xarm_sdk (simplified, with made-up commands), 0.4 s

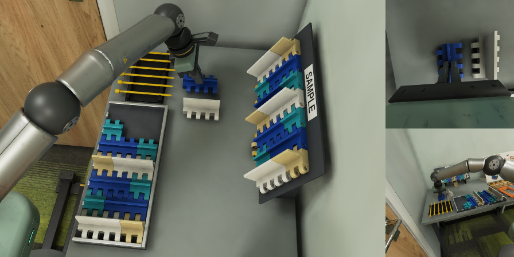R 516 581 853, 34 1 -94, 2 -100 0, 5. Base. Camera 570 -123 1695, -5 53 -84, 99 10 0
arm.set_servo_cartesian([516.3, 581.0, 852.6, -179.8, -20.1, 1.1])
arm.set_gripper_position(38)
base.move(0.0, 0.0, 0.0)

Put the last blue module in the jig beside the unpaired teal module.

arm.set_servo_cartesian([508.5, 569.5, 910.7, -179.7, -20.1, 1.1])
arm.set_gripper_position(0)
base.move(0.0, 0.2, 0.0)
